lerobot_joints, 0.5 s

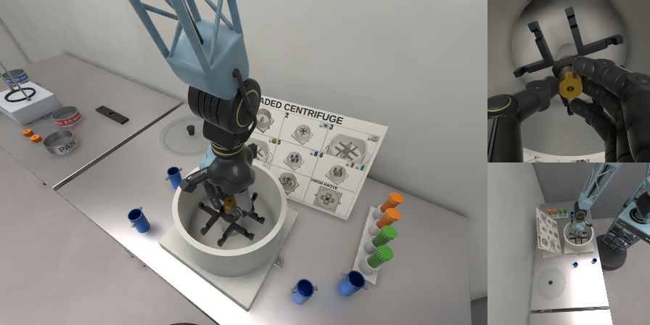R joints 38 26 -4 133 5 21 -71, 407 -305 180, 0 0 -100, 91 42 0, 24, tips 0 -23 175, 30 13 175, 0 25 178, -30 13 175. Torso joints 580. Camera 111 -277 640, 66 -13 -74, -18 -98 1
{"j1.pos": 38.2, "j2.pos": 25.7, "j3.pos": -3.6, "j4.pos": 133.2, "j5.pos": 4.7, "j6.pos": 21.1, "j7.pos": -70.5, "grip.pos": 16, "thumb_x.pos": 0.0, "thumb_y.pos": -22.6, "thumb_z.pos": 175.0, "index_x.pos": 30.3, "index_y.pos": 12.9, "index_z.pos": 174.6, "middle_x.pos": 0.0, "middle_y.pos": 25.0, "middle_z.pos": 178.1, "ring_x.pos": -30.3, "ring_y.pos": 12.9, "ring_z.pos": 174.7, "t1.pos": 579.9}

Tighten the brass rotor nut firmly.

{"j1.pos": 24.0, "j2.pos": 26.9, "j3.pos": -19.1, "j4.pos": 133.3, "j5.pos": 22.3, "j6.pos": 22.5, "j7.pos": -25.1, "grip.pos": 6, "thumb_x.pos": 0.0, "thumb_y.pos": -6.6, "thumb_z.pos": 169.0, "index_x.pos": 30.3, "index_y.pos": 12.7, "index_z.pos": 174.9, "middle_x.pos": 0.0, "middle_y.pos": 11.8, "middle_z.pos": 174.1, "ring_x.pos": -30.3, "ring_y.pos": 12.7, "ring_z.pos": 175.1, "t1.pos": 579.9}
